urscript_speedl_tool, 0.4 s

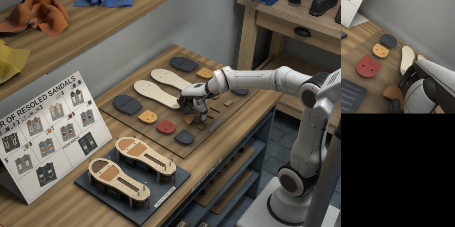R 109 1291 1464, 0 100 -1, -68 1 73, 18, tips 24 39 155, 24 93 157, 9 62 105, -14 57 93, -30 55 85. Base. Camera 2130, 1 66 76, 100 -2 0

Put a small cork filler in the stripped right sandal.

speedl(in_tool([0.002, 0.001, -0.004, 0.00, 0.00, 0.00]), a=5)
rq_move(250)
set_thumb([0.002, 0.023, -0.006])
set_index([0.004, -0.019, -0.006])
set_middle([0.000, 0.000, -0.017])
set_ring([0.000, 0.000, -0.014])
set_little([0.001, 0.002, -0.015])
set_base([0.000, 0.000, 0.000])
